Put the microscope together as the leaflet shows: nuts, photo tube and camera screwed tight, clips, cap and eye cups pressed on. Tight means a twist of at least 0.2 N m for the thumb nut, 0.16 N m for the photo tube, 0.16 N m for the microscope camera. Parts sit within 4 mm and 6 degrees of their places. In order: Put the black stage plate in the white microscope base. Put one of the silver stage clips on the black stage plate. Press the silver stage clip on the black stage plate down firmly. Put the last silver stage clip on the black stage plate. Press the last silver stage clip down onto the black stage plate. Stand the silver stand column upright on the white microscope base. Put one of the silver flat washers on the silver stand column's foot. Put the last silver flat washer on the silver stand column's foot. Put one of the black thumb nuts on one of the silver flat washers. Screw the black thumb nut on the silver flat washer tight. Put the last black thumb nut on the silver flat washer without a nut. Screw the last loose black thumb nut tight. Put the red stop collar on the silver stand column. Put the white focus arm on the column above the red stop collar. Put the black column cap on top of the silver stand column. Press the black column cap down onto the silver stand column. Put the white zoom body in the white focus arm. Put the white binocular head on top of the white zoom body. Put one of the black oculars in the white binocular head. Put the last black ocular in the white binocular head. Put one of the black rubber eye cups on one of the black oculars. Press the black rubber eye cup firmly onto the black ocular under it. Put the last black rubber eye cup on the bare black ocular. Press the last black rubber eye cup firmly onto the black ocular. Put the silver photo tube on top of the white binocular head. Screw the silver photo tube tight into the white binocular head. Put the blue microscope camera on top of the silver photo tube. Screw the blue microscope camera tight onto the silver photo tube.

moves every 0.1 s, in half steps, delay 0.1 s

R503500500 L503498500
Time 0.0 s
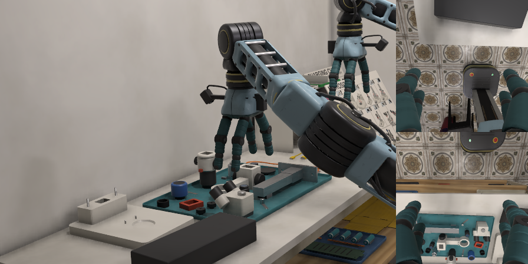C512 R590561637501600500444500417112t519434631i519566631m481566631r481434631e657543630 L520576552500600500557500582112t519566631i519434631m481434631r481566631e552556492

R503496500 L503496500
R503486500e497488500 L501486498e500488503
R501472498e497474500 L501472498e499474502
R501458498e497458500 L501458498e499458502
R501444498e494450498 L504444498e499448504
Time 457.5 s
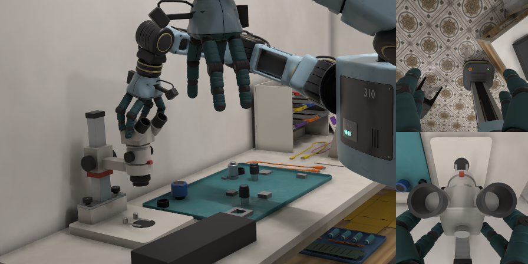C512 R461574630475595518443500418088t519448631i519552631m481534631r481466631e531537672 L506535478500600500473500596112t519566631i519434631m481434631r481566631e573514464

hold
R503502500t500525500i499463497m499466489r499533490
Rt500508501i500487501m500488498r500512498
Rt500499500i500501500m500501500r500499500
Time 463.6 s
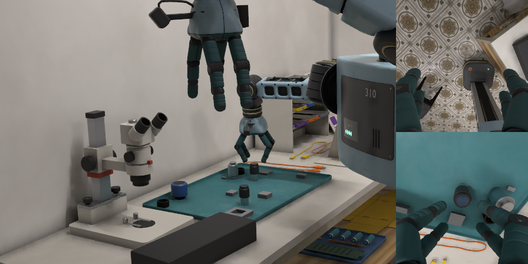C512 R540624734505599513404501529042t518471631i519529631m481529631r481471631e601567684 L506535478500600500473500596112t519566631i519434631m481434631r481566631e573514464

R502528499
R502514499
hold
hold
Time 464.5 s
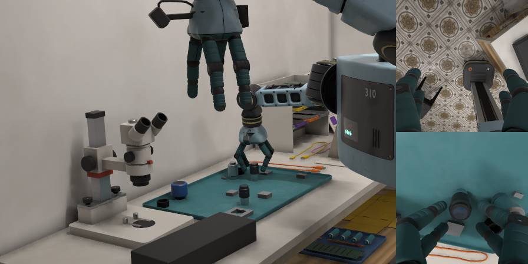C512 R539630734504599512404500529038t518473631i519527631m481527631r481473631e600568684 L506535479500600500473500596112t519566631i519434631m481434631r481566631e573514464

Rt500507498i500489497m500490497r500510497
Rt500515493i500475489m500479490r500521490
Rt500521489i500467482m500473484r500528484
Rt500518492i500471485m500482490r500519490
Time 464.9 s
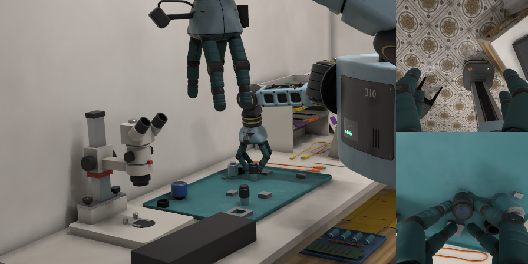C512 R539630734504599512404500529023t518481631i519521631m481511628r481489628e600568684 L506535479500600500473500596112t519566631i519434631m481434631r481566631e573514464

Rt500519493i500470486m500487494r500513494
Rt500520492i500469485m500487494r500514493
Rm500486493
hold
Rt500519493i500471487m500487494r500513494
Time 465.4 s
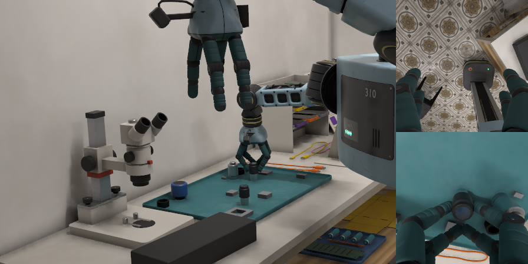C512 R540630734504599512404500529022t518482630i519520631m481506626r481495626e600568684 L506535479500600500473500596112t519566631i519434631m481434631r481566631e573514464

R502496499t500518493i500472487m500488494r500512494
R502482499m500489494r500511494
R503468498t500517494i500473488m500490495e500502500
R503458498t500516494i500474489m500491495r500510495e506496498
R503458498r500509495e504494499
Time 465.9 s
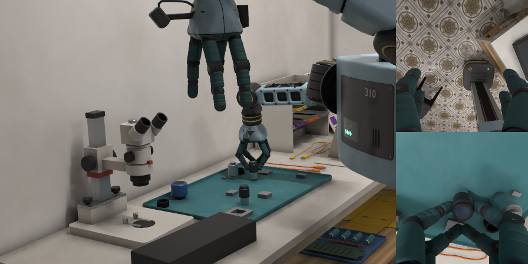C512 R539628734504599512404500529022t518482630i519520631m481506626r481495627e601568684 L506535479500600500473500596112t519566631i519434631m481434631r481566631e573514464

R502470499t500515495i500475490m500492496
Rr500508496
R502494499
Ri500476490
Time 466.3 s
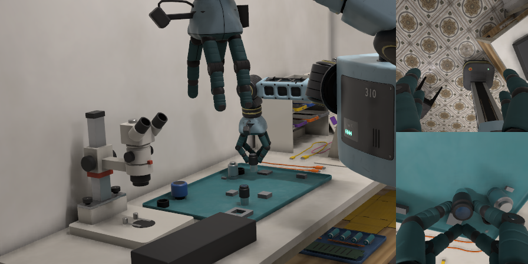C512 R539623734504599512404500529023t518482631i519520631m481506627r481495627e601567684 L506535478500600500473500596112t519566631i519434631m481434631r481566631e573514464

Rt501514495m500493497r500507496
hold
R502486496i500478491m500494497r500506497
R498464494
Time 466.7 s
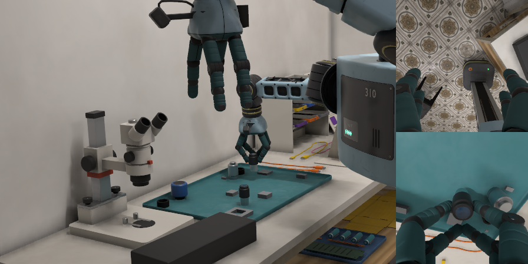C512 R540623734504599512404500529023t519481631i519520631m481506627r481494627e601567684 L506535478500600500473500596112t519566631i519434631m481434631r481566631e573514464

R485438481502494499500
R464418464505484496500
R444408445509470493500
R426408428516454488500e461472518
